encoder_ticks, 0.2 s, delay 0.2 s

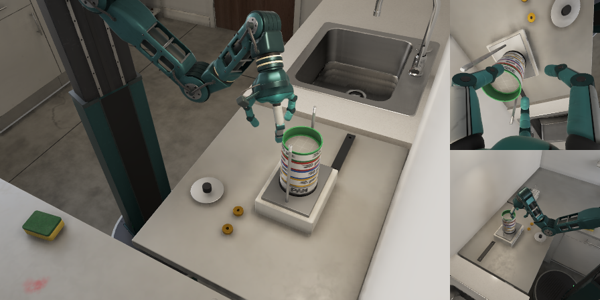R joints -26 40 104 -37 -112 -145, 540 150 271, 6 1 -100, -84 54 -5, 80, tips 0 -50 152, 41 24 152, -42 24 152. Torso joints 812. Base. Camera 1045 -403 932, -56 43 -71, 66 75 -7
1754,2502,3231,1623,778,402,80,0,-50,152,41,24,152,-42,24,152,812,0,0,2048

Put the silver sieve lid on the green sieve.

1791,2323,3372,1651,800,396,51,0,-32,137,30,17,140,-31,18,141,812,0,0,2048
